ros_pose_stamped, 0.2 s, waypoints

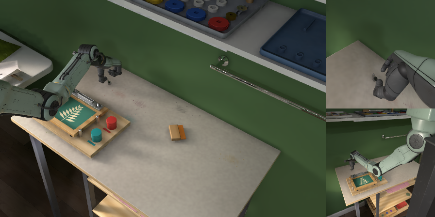R 723 366 38, 3 1 -100, 97 24 3, 16, tips 22 31 129, 23 81 131, 8 53 89, -13 48 80. Base. Camera 19 -813 1148, 48 54 -69, 77 -63 5
pose: {position: {x: 0.7233, y: 0.3662, z: 0.0380}, orientation: {x: 0.617, y: 0.787, z: 0.013, w: 0.010}}
gripper: {position: 0.0165}
thumb: {thumb_x: 0.0221, thumb_y: 0.0314, thumb_z: 0.1287}
index: {index_x: 0.0228, index_y: 0.0813, index_z: 0.1309}
middle: {middle_x: 0.0081, middle_y: 0.0526, middle_z: 0.0894}
ring: {ring_x: -0.0134, ring_y: 0.0482, ring_z: 0.0796}
base: {forward: 0.0000, left: 0.0000, turn_left: 0.000}

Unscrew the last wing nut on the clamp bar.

pose: {position: {x: 0.7024, y: 0.3649, z: 0.0628}, orientation: {x: 0.616, y: 0.787, z: 0.013, w: 0.009}}
gripper: {position: 0.0299}
thumb: {thumb_x: 0.0211, thumb_y: 0.0214, thumb_z: 0.1306}
index: {index_x: 0.0208, index_y: 0.0913, index_z: 0.1319}
middle: {middle_x: 0.0081, middle_y: 0.0526, middle_z: 0.0896}
ring: {ring_x: -0.0135, ring_y: 0.0482, ring_z: 0.0797}
